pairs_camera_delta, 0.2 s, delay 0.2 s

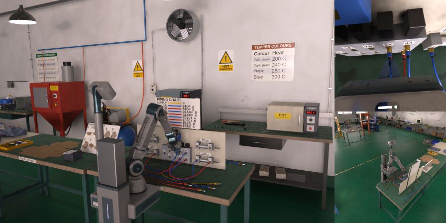R 85 343 2263, 28 77 57, 87 5 -49, 5. Base. Camera 1625, -3 -99 -16

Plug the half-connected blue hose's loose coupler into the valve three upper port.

position x=+0 y=-1 z=-1 rotation rx=-0.4 ry=+0.0 rz=+0.2 grip=+26 | base forward=+0 left=+0 turn_left=+0.0
